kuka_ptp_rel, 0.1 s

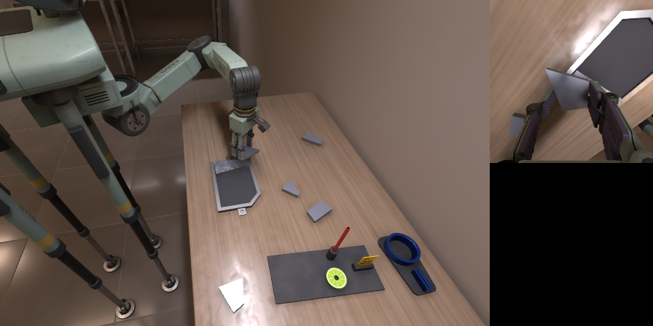R joints -21 104 71 120 69 99 -34, 518 -257 74, 1 0 -100, -93 -36 -1, 51. Torso joints 618. Base. Camera 181 -772 650, 38 57 -72, 84 -54 2

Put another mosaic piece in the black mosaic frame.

PTP_REL {A1 2.17, A2 -0.17, A3 -0.55, A4 1.30, A5 -0.25, A6 0.10, A7 3.53}
GRIP(47.7)
